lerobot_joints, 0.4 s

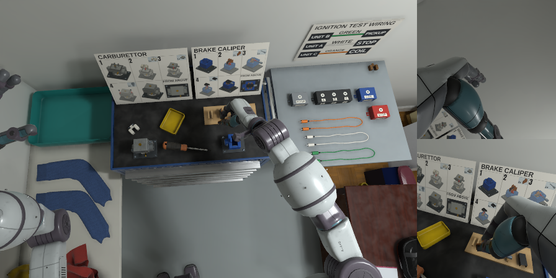R joints -26 101 61 98 97 -47 36, 767 -487 143, 13 42 -90, 98 -19 5, 0, tips 21 50 153, 25 68 155, 9 56 79. L joints 103 1 -10 108 30 -83 111, 756 -32 610, 34 -93 17, -94 -32 14, 119, tips 21 14 152, 30 -130 154, 6 -130 154. Torso joints 398. Base. Camera 473 -342 1077, 24 -7 -97, -26 -96 0
{"right_j1.pos": -25.5, "right_j2.pos": 101.1, "right_j3.pos": 60.9, "right_j4.pos": 97.7, "right_j5.pos": 97.4, "right_j6.pos": -46.9, "right_j7.pos": 36.1, "right_grip.pos": 0, "right_thumb_x.pos": 21.2, "right_thumb_y.pos": 49.9, "right_thumb_z.pos": 153.3, "right_index_x.pos": 25.2, "right_index_y.pos": 67.7, "right_index_z.pos": 155.4, "right_middle_x.pos": 8.7, "right_middle_y.pos": 55.9, "right_middle_z.pos": 78.6, "left_j1.pos": 103.3, "left_j2.pos": 0.6, "left_j3.pos": -10.4, "left_j4.pos": 108.3, "left_j5.pos": 29.8, "left_j6.pos": -83.0, "left_j7.pos": 111.5, "left_grip.pos": 100, "left_thumb_x.pos": 21.4, "left_thumb_y.pos": 13.5, "left_thumb_z.pos": 151.9, "left_index_x.pos": 29.9, "left_index_y.pos": -129.6, "left_index_z.pos": 153.6, "left_middle_x.pos": 5.8, "left_middle_y.pos": -130.1, "left_middle_z.pos": 154.5, "t1.pos": 397.6, "forward.pos": 0.0, "left.pos": 0.0, "turn_left.pos": 0.0}

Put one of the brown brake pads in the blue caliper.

{"right_j1.pos": -28.2, "right_j2.pos": 101.5, "right_j3.pos": 63.2, "right_j4.pos": 90.8, "right_j5.pos": 118.4, "right_j6.pos": -52.0, "right_j7.pos": 4.5, "right_grip.pos": 0, "right_thumb_x.pos": 24.2, "right_thumb_y.pos": 59.9, "right_thumb_z.pos": 150.3, "right_index_x.pos": 26.6, "right_index_y.pos": 58.4, "right_index_z.pos": 152.2, "right_middle_x.pos": 8.6, "right_middle_y.pos": 55.9, "right_middle_z.pos": 78.6, "left_j1.pos": 103.3, "left_j2.pos": 0.6, "left_j3.pos": -10.5, "left_j4.pos": 108.3, "left_j5.pos": 29.8, "left_j6.pos": -83.0, "left_j7.pos": 111.5, "left_grip.pos": 100, "left_thumb_x.pos": 21.3, "left_thumb_y.pos": 13.5, "left_thumb_z.pos": 151.9, "left_index_x.pos": 29.9, "left_index_y.pos": -129.5, "left_index_z.pos": 153.6, "left_middle_x.pos": 5.8, "left_middle_y.pos": -130.1, "left_middle_z.pos": 154.5, "t1.pos": 397.6, "forward.pos": 0.0, "left.pos": 0.0, "turn_left.pos": 0.0}
